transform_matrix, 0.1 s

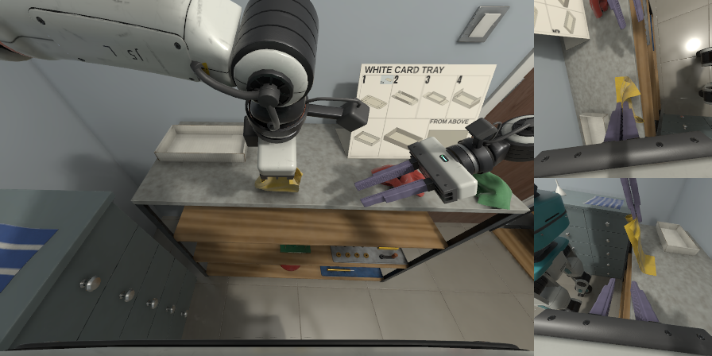R 406 -228 1008, 2 79 -61, 100 -3 -1, 36. L 430 -23 1079, 44 -6 -90, -90 2 -44, 2. Base. Head 0 49. Camera 148 0 1354, 66 0 -75, 0 -100 0
right matrix: 0.021 1.000 0.016 0.406 0.612 -0.026 0.791 -0.228 0.791 -0.007 -0.612 1.008; gripper: 0.036
left matrix: -0.045 -0.897 0.441 0.430 -0.998 0.019 -0.062 -0.023 0.047 -0.443 -0.895 1.079; gripper: 0.002
base: 0.000 0.000 0.000
head: 0.000 0.848

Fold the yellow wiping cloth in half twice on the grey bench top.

right matrix: 0.020 1.000 0.017 0.406 0.612 -0.026 0.791 -0.228 0.791 -0.006 -0.612 1.009
left matrix: -0.039 -0.938 0.345 0.427 -0.998 0.019 -0.062 -0.023 0.052 -0.346 -0.937 1.103; gripper: 0.000
head: 0.003 0.847
